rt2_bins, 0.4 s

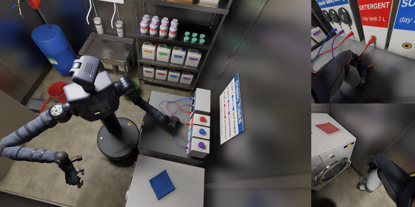R 437 -288 184, 9 23 -97, 93 -36 0, 17, tips 17 24 106, 17 69 107, 6 44 74, -10 40 66, -22 39 59. L 398 515 -3, 40 8 -91, 20 -98 0, 3, tips 17 -32 107, 18 -57 108, 6 -43 73, -10 -41 66, -21 -39 59. Base. Camera 712 51 1303, -41 28 -87, 51 86 4

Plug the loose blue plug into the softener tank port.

0 128 128 128 128 128 128 209 128 128 128 128 128 128 128 128 128 128 128 128 128 128 128 128 129 128 128 128 128 255 129 122 124 129 133 124 128 128 125 128 128 125 129 128 125 128 128 128
